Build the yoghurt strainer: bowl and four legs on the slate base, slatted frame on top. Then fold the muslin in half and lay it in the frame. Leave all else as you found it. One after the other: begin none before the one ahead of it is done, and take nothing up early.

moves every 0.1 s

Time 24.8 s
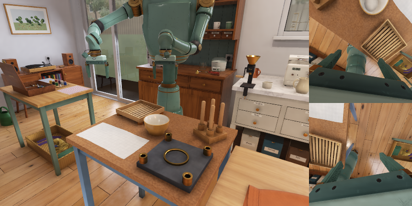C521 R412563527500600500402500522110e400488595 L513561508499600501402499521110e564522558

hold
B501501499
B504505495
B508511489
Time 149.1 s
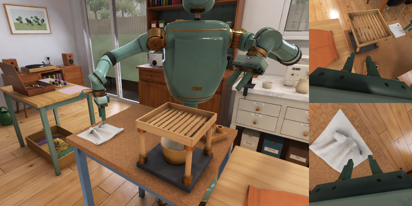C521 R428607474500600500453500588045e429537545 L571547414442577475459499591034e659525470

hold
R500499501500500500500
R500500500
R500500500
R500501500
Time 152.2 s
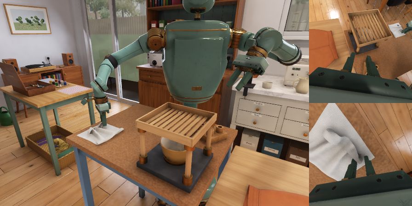C521 R428616475500600500453500588024e430541544 L571547414442577475459499591034e659525470

hold
R500500500500500500497
Re502504502
R500499501500500500497
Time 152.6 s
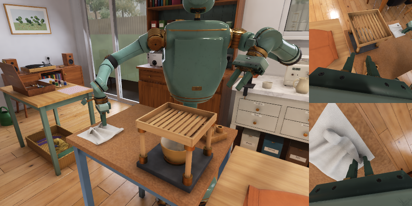C521 R428617475500600500453500588018e431542544 L571547414442577475459499591034e659525470

hold
R500500501500499500497
R500500500
R500500500500500500497
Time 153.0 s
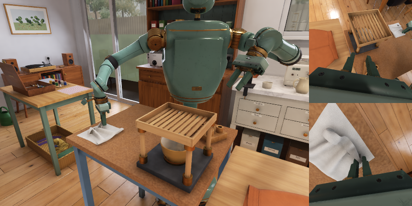C521 R428617475500600500452500588012e431542544 L571547415442577475459499591034e659525470

hold
R500500500500500500497
hold
hold
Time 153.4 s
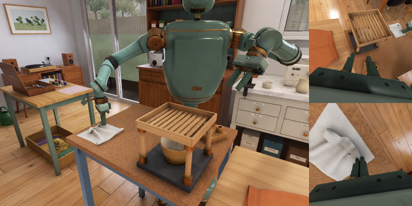C521 R428617475500600500452500588002e431542544 L571547414442577475459499591034e659525470

R500499501
hold
hold
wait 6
R500499501498499499497
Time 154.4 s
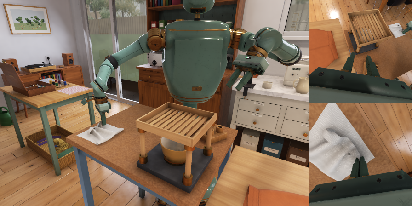C521 R428616475500600500452500588002e431542544 L571547414442577475459499591034e659525470

R500498502496498498500
R500498503495497497500
R499498503494496496504
R499497503493495495500
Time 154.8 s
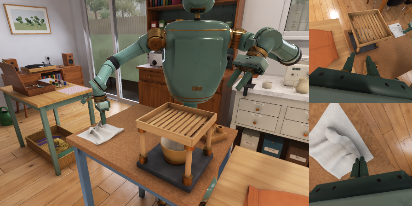C521 R428616476506599492448510585002e432544549 L571547414442577475459499591034e659525470

R499496504492495495500
R498496505491495494500
R498497505491494494500
R497497505491494494500
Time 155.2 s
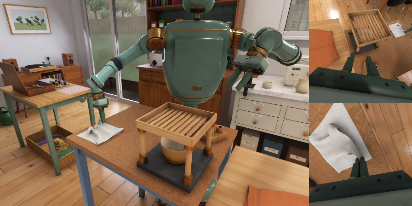C521 R428614478514597481443523579002e436547556 L571547415442577475459499591034e659525470

R498497504491494493500
R499498504491493492500
R499499504491493492500
R498500504492494492500
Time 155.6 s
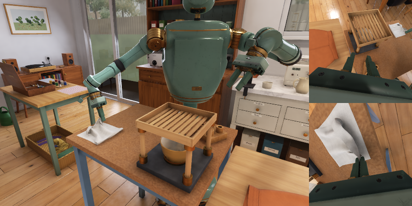C521 R427614479528591470439541568002e440550561 L571547415442577475459499591034e659525470

R498500505492494492500
R499501505492494492500
R499502504492494492500
R498502503493494492500
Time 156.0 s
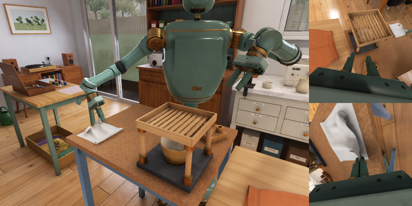C521 R426614481540584463439554558002e442553561 L571547415442577475459499591034e659525470

R498502502494494492500
R498502502494495493500
R498503503495496494500
R499502503496496494500
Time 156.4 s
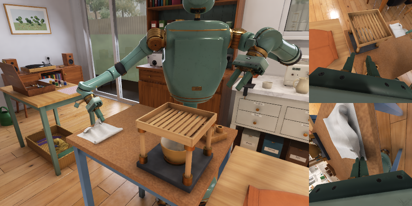C521 R425615482551576459441565548002e442555558 L571547414442577475459499591034e659525470

R499501503496496495500
R499501502497497497500
R500501502498498498500
hold
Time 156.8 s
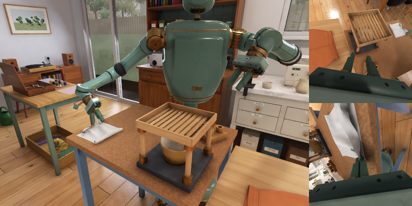C521 R425616483557571458443570542002e442555555 L571547414442577475459499591034e659525470

R500500501500500499500
hold
hold
R500497501499500498500
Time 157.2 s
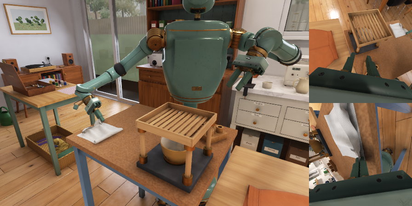C521 R425616483558570458444571542002e442555555 L571547414442577475459499591034e659525470

R499494501497500497500
R498492502496500495500
R499493502496500494500
R500493502496500494500
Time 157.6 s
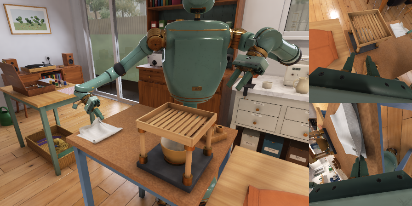C521 R424613484562564455449577538002e441555554 L571547415442577475459499591034e659525470

R500494501495500494500
R501496500495500493500
R502499499495500493500
R503501498496500494500
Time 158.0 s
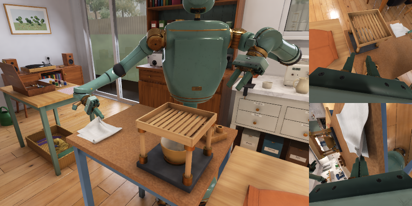C521 R425612483568554450457584532002e441556552 L571547415442577475459499591034e659525470

R504503498496500494500
R504505498497500495500
R504506498498500497500
R503505498499500498500
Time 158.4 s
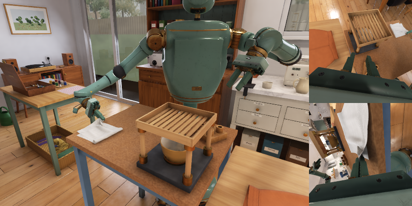C521 R426614482571548448462588529002e442558548 L571547414442577475459499591034e659525470

R503504498499500499500
R502503499
R501501500
hold
hold
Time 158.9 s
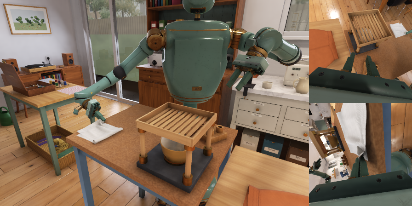C521 R427615482571547448462588529002e443559547 L571547414442577475459499591034e659525470

R500500500500500499515
R500500500500500499509
R500500501500500500500
hold
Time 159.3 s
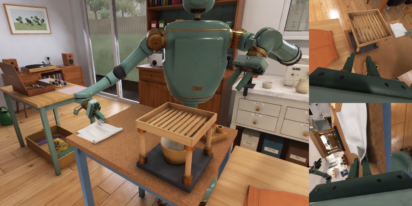C521 R427615482572547448463588528011e442559546 L571547414442577475459499591034e659525470

R499499501
R497497503
R493494506
R489492508
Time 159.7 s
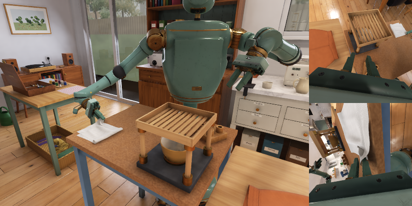C521 R426614483571547448463588528011e442558547 L571547414442577475459499591034e659525470

R487490509e496495499
R488488506502500503500e498497503
R490487502504500506500e498495508
R493486497506500509500e496492512
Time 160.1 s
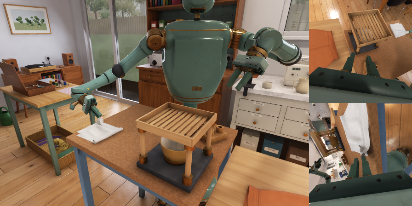C521 R421609486569551449459586531011e440556548 L571547414442577475459499591034e659525470

R496485495507500510500e496491514
R498485494507500510500
R499486494507500510500
R498489495506500508500
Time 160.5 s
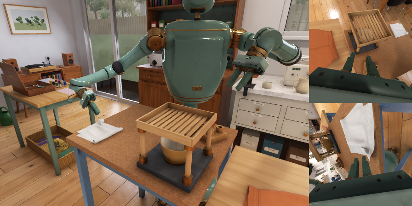C521 R419604484562564455449577539011e439552554 L571547414442577475459499591034e659525471

R498491497504500506500
hold
R500498500
R500500500
